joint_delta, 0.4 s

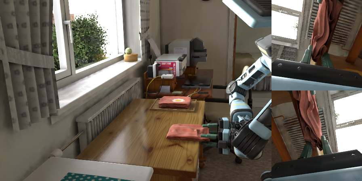R joints 69 26 -112 105 -56 -90 22, 439 -64 8, 99 15 -3, 4 -1 100, 28. L joints 70 25 -113 105 -55 -91 22, 440 65 8, 99 -15 -4, -4 0 -100, 28. Torso joints 396. Base. Camera 394 1335 586, 28 -93 -25, -96 -27 -5

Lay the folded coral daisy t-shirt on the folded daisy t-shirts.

R501502501506506501495496 L500500500500500500500495 B500500500
